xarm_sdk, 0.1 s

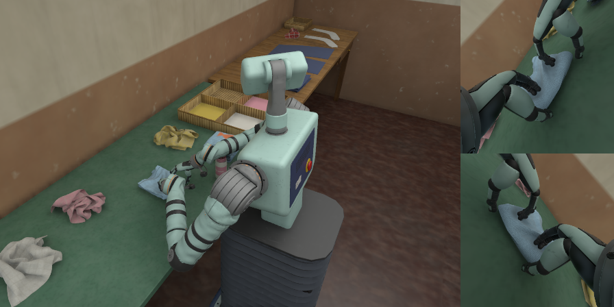R 472 -60 24, 20 8 -98, 90 37 21, 44, tips 13 11 105, 17 67 105, 3 68 105. L 474 40 24, 19 -10 -98, -87 45 -21, 44, tips 13 -11 105, 18 -67 105, 4 -68 105. Base. Camera -239 828 1016, 37 -71 -60, -88 -47 2
right.set_servo_cartesian([471.8, -59.6, 24.2, 167.9, 0.3, 112.3])
right.set_gripper_position(462)
right.move_thumb(12.8, 11.1, 104.7)
right.move_index(17.4, 67.3, 105.0)
right.move_middle(3.2, 67.8, 105.1)
left.set_servo_cartesian([474.2, 40.5, 24.4, -167.9, 0.0, -117.7])
left.set_gripper_position(461)
left.move_thumb(13.1, -11.2, 104.7)
left.move_index(17.7, -67.4, 105.2)
left.move_middle(3.6, -67.8, 105.2)
base.move(0.0, 0.0, 0.0)

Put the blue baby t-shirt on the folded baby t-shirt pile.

right.set_servo_cartesian([472.6, -59.7, 22.2, 168.0, 0.3, 112.3])
right.set_gripper_position(464)
right.move_thumb(12.9, 11.0, 104.7)
right.move_middle(3.2, 67.9, 105.1)
left.set_servo_cartesian([475.1, 40.4, 22.3, -167.9, 0.0, -117.7])
left.set_gripper_position(463)
left.move_thumb(13.2, -11.1, 104.7)
left.move_index(17.6, -67.8, 105.2)
left.move_middle(3.6, -68.0, 105.1)
base.move(-0.2, 0.0, 0.0)
